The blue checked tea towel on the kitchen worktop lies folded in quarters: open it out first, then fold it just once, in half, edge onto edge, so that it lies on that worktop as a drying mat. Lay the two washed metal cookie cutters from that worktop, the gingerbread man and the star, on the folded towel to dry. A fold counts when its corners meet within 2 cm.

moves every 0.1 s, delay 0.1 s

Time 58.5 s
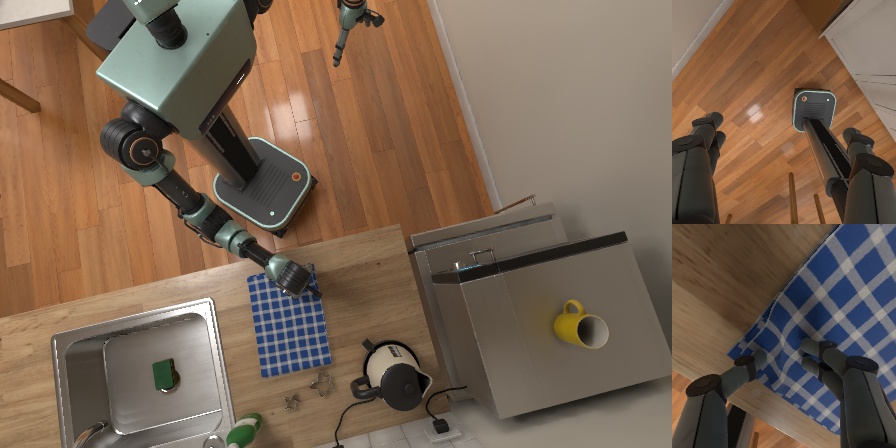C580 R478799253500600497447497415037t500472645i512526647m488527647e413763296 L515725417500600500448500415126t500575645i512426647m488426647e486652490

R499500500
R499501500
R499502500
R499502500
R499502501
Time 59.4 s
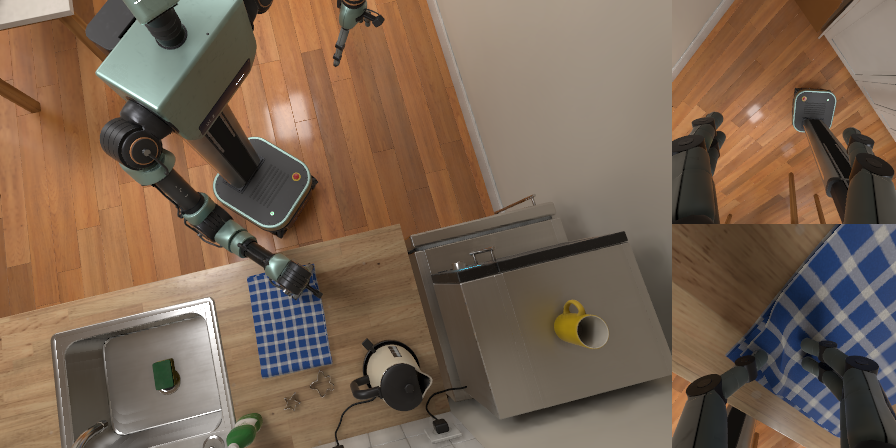C580 R478800253500600497447497415037t500473645i512526647m488527647e413763296 L515725417500600500448500415126t500575645i512426647m488426647e486652490

Rt500499501
hold
hold
Rt500498500
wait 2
R498501500
hold
R499500500
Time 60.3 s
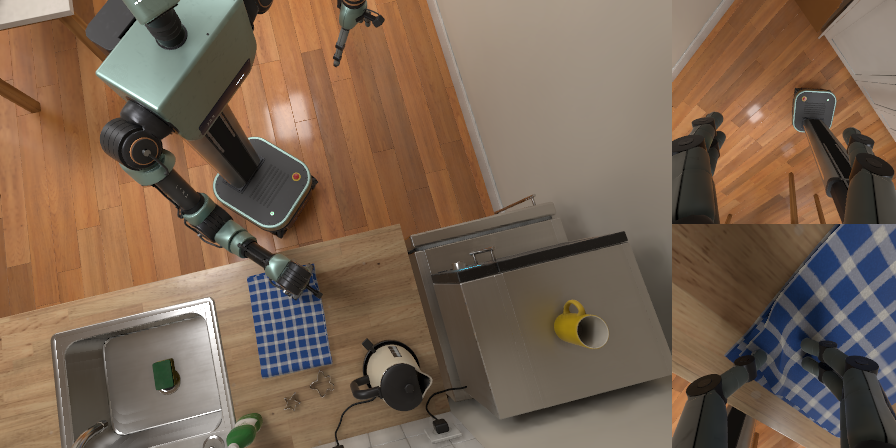C580 R478800253500600497447497415037t500472645i512526647m488527647e413763296 L515725417500600500448500415126t500575645i512426647m488426647e486652490

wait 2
Rt500504500i500495500m500496500
Rt500505500i500494500m500495500
Rt500505500i500494500m500495500
Rt500505500i500494500m500495500
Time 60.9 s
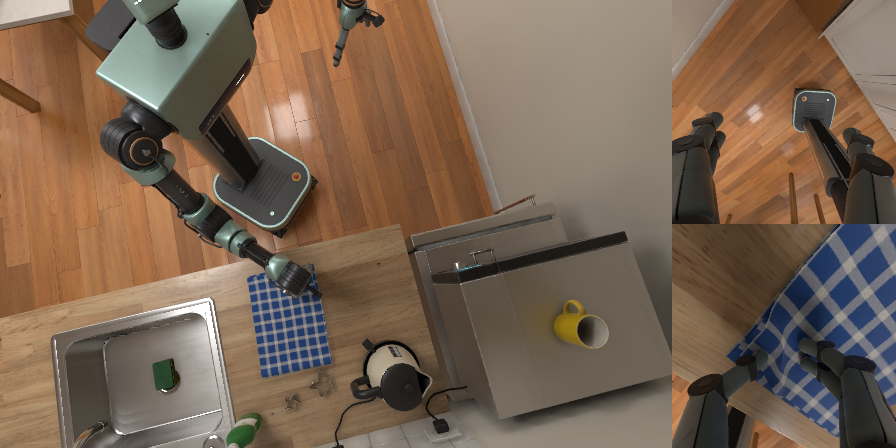C580 R478800253500600497447497415032t500475645i512523647m488524647e413763296 L515725417500600500448500415126t500575645i512426647m488426647e486652490

Rt500505500i500494500m500495500
Rt500505500i500494500m500495500
Rt500505500i500494500m500495500
Rt500505500i500494500m500495500
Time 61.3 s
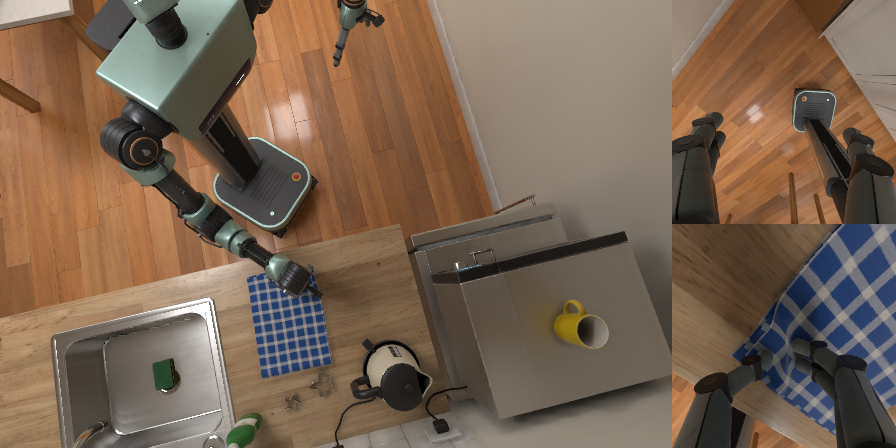C580 R478800253500600497447497415020t500480645i512516647m488519647e413763296 L515725417500600500448500415126t500575645i512426647m488426647e486652490

Rt500505500i500494500m500495500
Rt500505500i500494500m500495500
Rt500505500i500494500m500495500
Rt500505500i500494499m500495500
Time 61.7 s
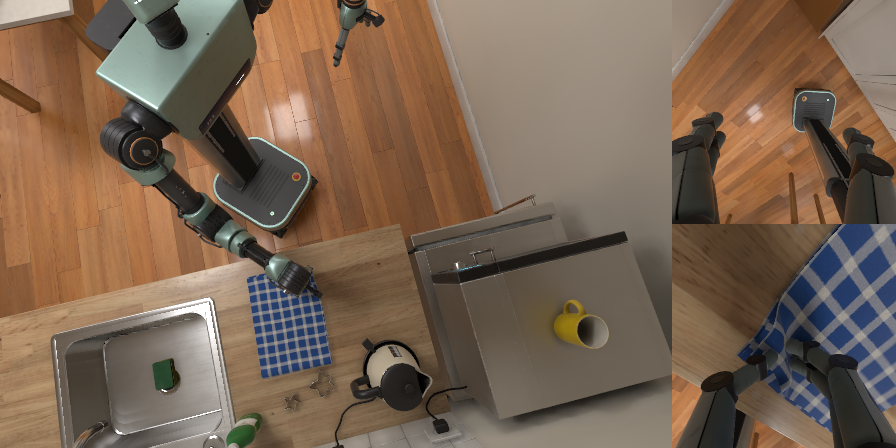C580 R478800253500600497447497415009t500485645i512509647m488513647e413763296 L515725417500600500448500415126t500575645i512426647m488426647e486652490

R499501500t500505500i500493499m500494500
Rt500505500i500494500m500494500
R498500500t500505500m500494500
Rt500501499i500496499m500493499
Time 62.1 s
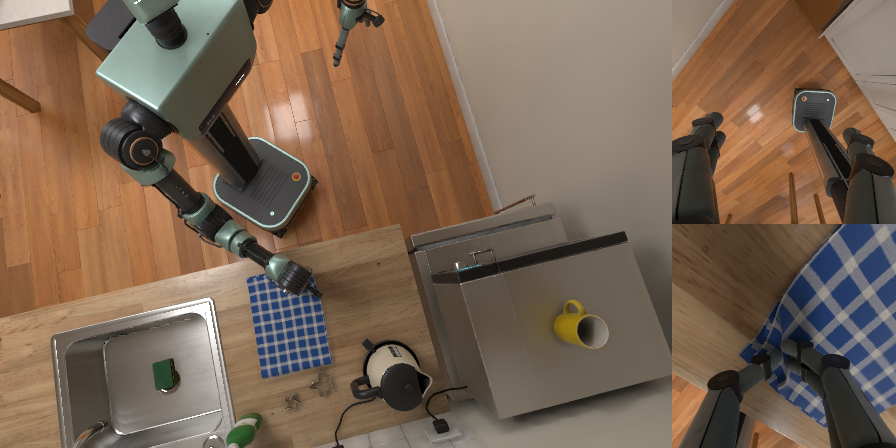C580 R478800253500600497447497415000t500489646i512504648m488508647e413763296 L515725417500600500448500415126t500575645i512426647m488426647e486652490

Rt500504498i500495498m500496498
Rt500517492i500486493m500487493
Rt500529484i500477487m500478488
Rt500537476i500470481m500471483
Ri500473482
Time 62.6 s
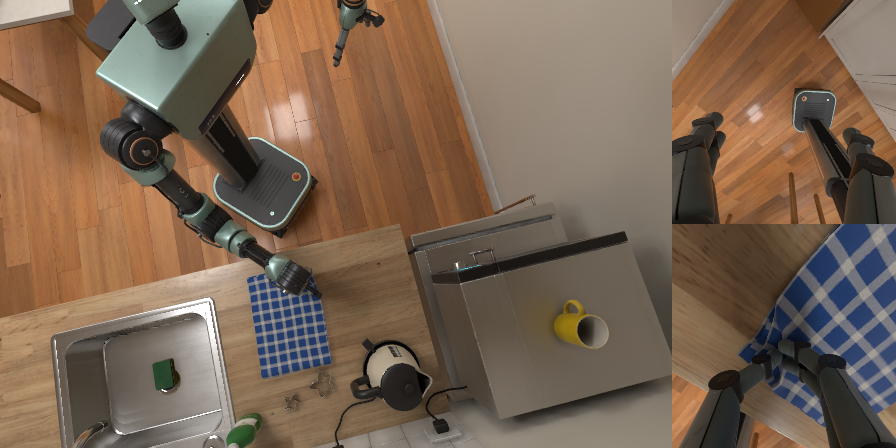C580 R478800253500600497447497415000t500490646i512500647m488506647e413763296 L515725417500600500448500415126t500575645i512426647m488426647e486652490

R499500500
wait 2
R499497501499500496500i500475483
R499493501498500493500
R497488499497500492500
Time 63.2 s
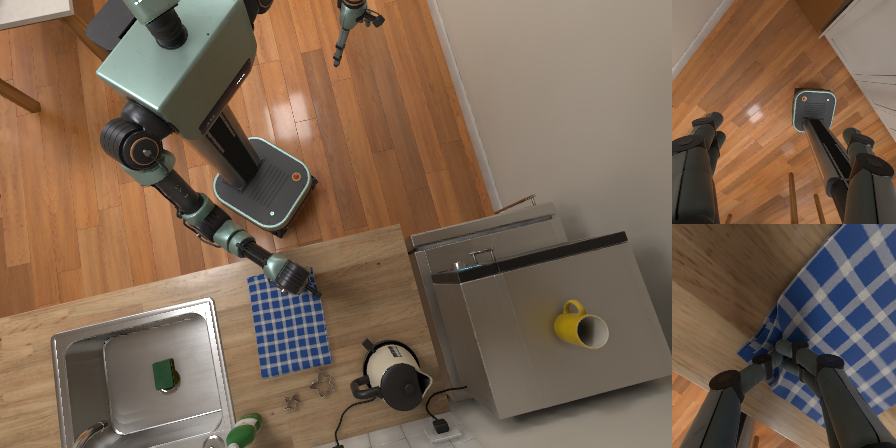C580 R478800253503600496447498415000t500490646i512499646m488506647e412764296 L516725417500600500448500415126t500575645i512426647m488426647e486652490

R497483497497499492500m500472483
R497481495497499492500
R497480494497500493500
R497479494497500494500
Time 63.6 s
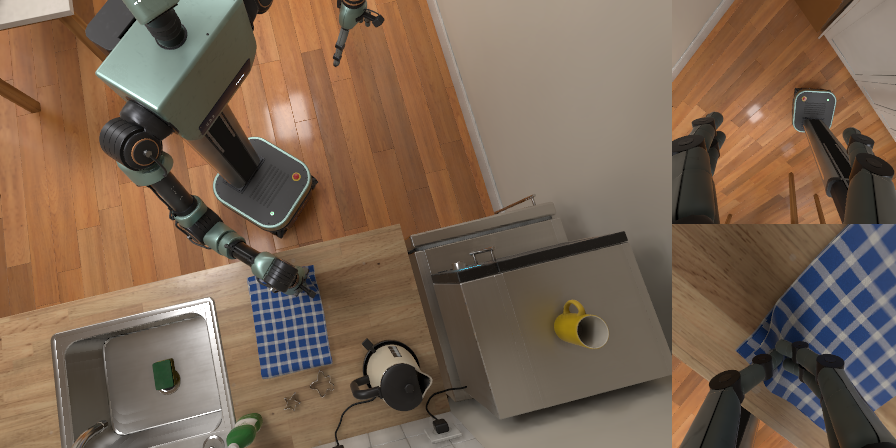C580 R477793252515599491447500415000t500490646i512499646m488506647e406764294 L515725417500600500448500415126t500575645i512426647m488426647e486652490

R497480494497499495500
R498488496
R499495499500500499500
hold
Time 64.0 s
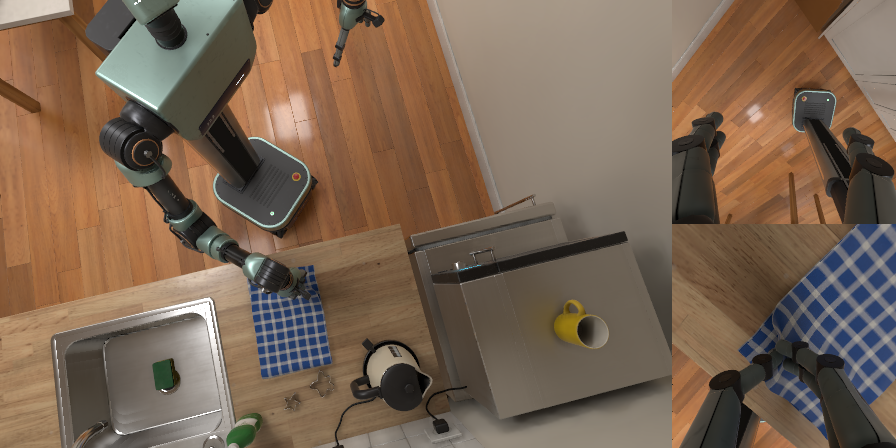C580 R477787250520597488448500415000t500490646i512499646m488506647e402763291 L515725417500600500448500415126t500575645i512426647m488426647e486652490

hold
hold
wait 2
R497491494499500498500 L500500501501494505500t500498500i500502500m500502500
R495482488498499496500 L502501501501488510500t500490500i500510500m500510500
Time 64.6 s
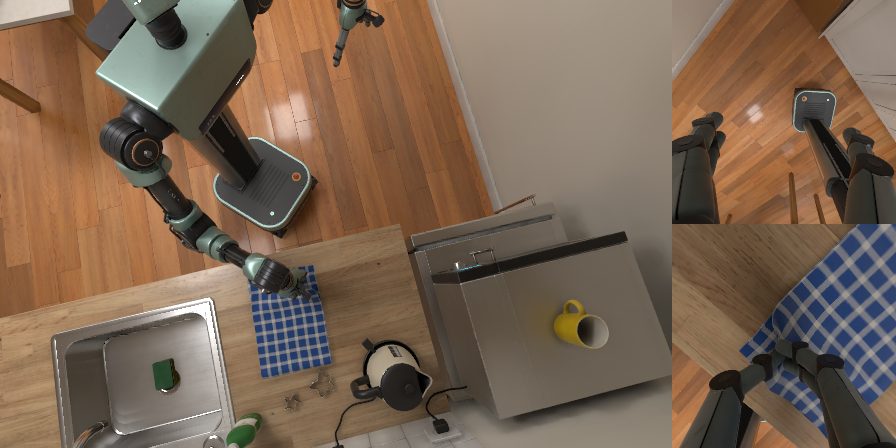C580 R477786249520597489448501415000t500490646i512499646m488506647e402763291 L515725417499600500448500414126t500575645i512426647m488426647e486652490

R493475484498499495500 L503501499502484512500t500488500i500512500m500512500
R493473483499499495500 L503501498502484512500t500489500i500511500m500511500
R494471483499499495500 L503501498502485511500t500492500i500511500m500511500
R494470485498499495500 L503501498502485511500t500494500i500511500m500511500
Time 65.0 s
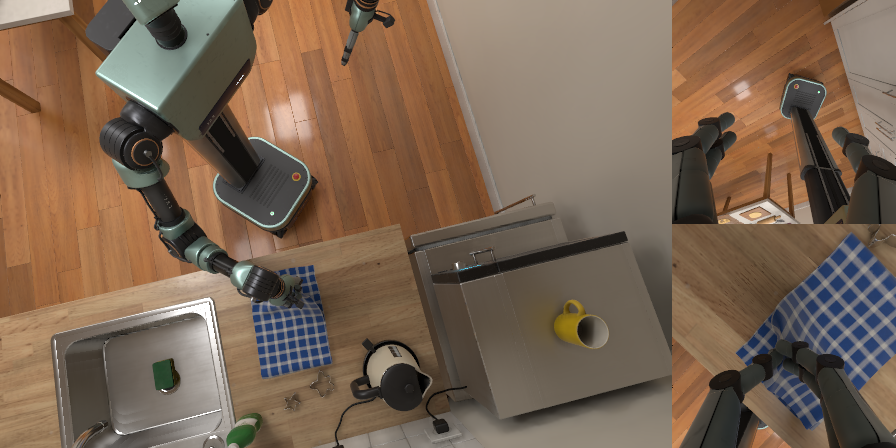C580 R475776243527595486449502414000t500490646i512499646m488506647e396759282 L517726417482598501469495405105t500562646i512439647m488439647e488645483

R495469486498499495500 L503502497502485512500t500495500i500511500m500511500
R495470487499499496500 L503502496502485512500t500494500i500511500m500511500
R496469487499500496500 L504502495503485512500t500493500i500511500m500511500
R497469488498500496500 L504501494503485512500t500492500i500511500m500511500
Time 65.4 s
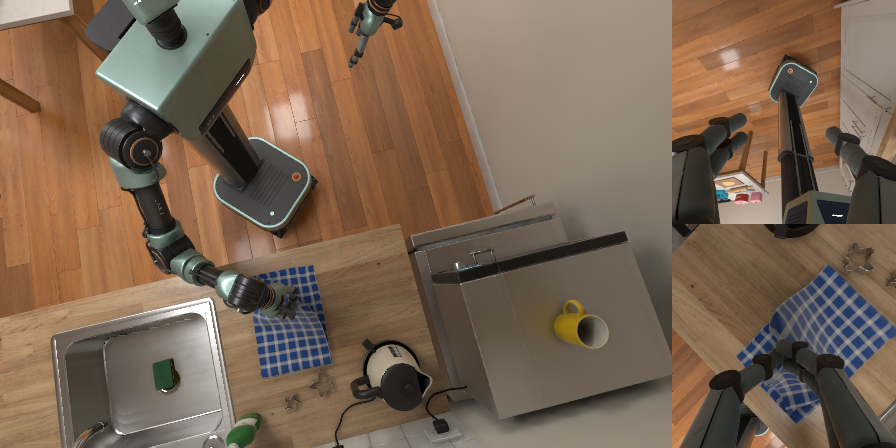C580 R473764236533593485450503413000t500490646i512499646m488506647e391751273 L518727415465594498492495400085t500555646i512453647m488453647e493642476

R497468489498499496500 L503501493503485512500t500491500i500512500m500512500
R497467490499499496500 L503501493502485512500t500491500i500505500m500505500
R497467491499499496500 L504501493502485512500t500491500i500505500m500505500
R498467492498499495500 L504501493503485512500t500492500i500503500m500503500
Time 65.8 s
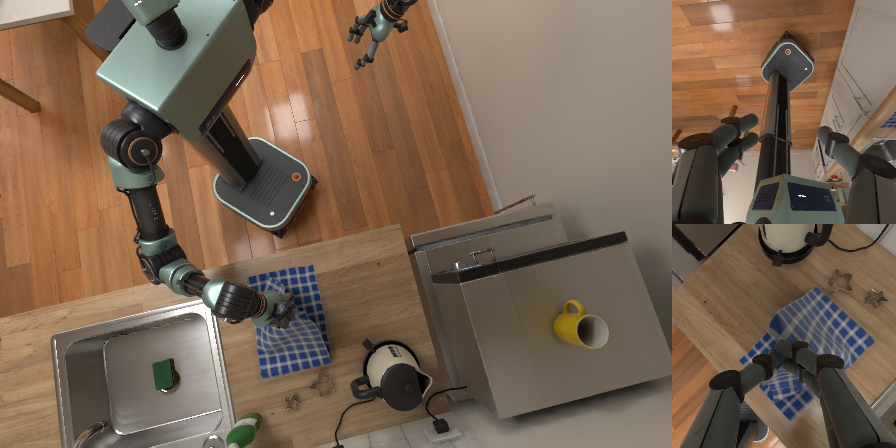C580 R473751232539591483451505413000t500490646i512499646m488506647e389744266 L520727411450586492514499401063t500544646i512464647m488464647e499640468

R499467493498499495500 L503501492503485512500t500500499i500502500m500502500
R499468493499499495500 L503501491502485511500t500491498i500509498m500509498
R498466493499499495500 L504501491502485512500t500496500i500501500m500501500
R499466493498500495500 L504501491503485512500t500495500
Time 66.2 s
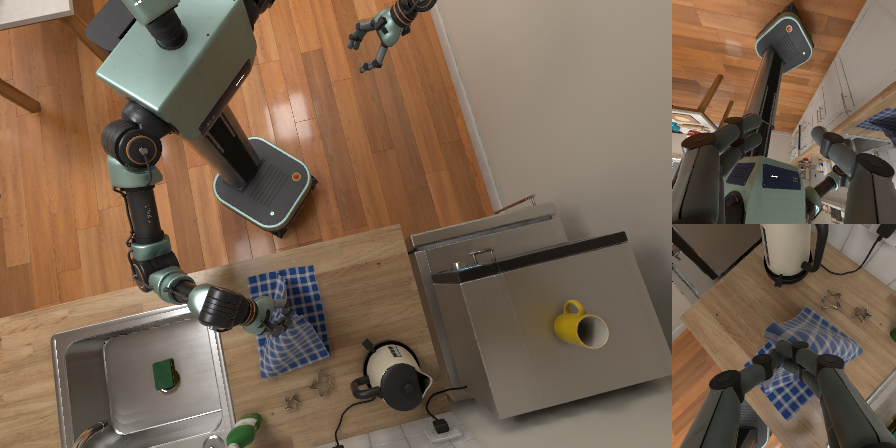C580 R473737228545587482453506412000t500490646i512499646m488506647e388736261 L521728407438577483535507407050t500537645i512470646m488470646e504642463

R499466493498500495500 L503501491503485512500
R499467494498499495500 L503500491503484512500
R499466494498499495500 L503500491502484512500
R500466495498499494500 L503499491502485513500
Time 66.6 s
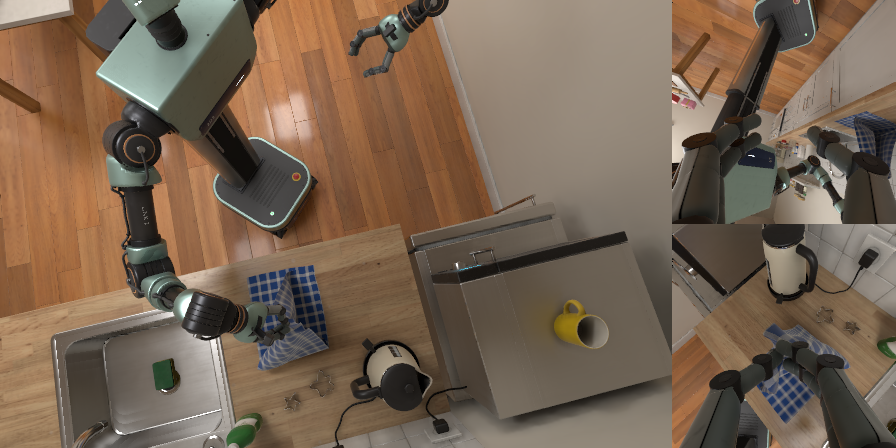C580 R473723225551584480454507412000t500490646i512499646m488506647e388730257 L523728403431566471553519417050t500534645i512467647m488467647e509646460

R500467496498499494500 L502499491502486513500
R501467497498499494500 L503499491503485512500
R502466498497499493500 L502498490503485512500
R503466500497499493500 L502498490503485512500
